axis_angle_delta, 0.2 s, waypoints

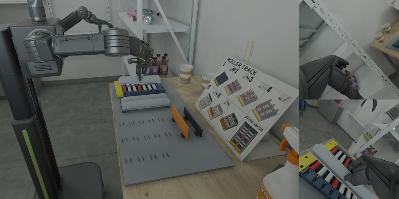R 508 -24 101, -1 -1 -100, 6 100 -1, 0, tips 13 36 104, 19 46 105, 5 45 106, -8 34 48, -18 35 43. L 390 441 280, 31 0 -95, -95 0 -31, 81, tips 13 10 103, 18 -89 104, 3 -90 105, -11 -90 102, -24 -88 86. Base. Camera 252 -1100 541, 25 85 -46, 96 -28 0

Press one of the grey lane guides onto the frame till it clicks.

right position: 0.7 7.6 0.6; rotation: 0.67 -0.70 -0.24 0.4; gripper: 0.0; thumb: 0.5 3.5 -2.3; index: -0.3 -1.8 -0.9; middle: -0.2 -1.9 -1.2; ring: 0.0 0.1 -0.1; little: 0.0 0.0 0.0
left position: 0.0 0.0 0.0; rotation: -0.10 -0.92 -0.37 0.1; thumb: 0.0 0.0 0.0
base: 0.0 0.0 0.0
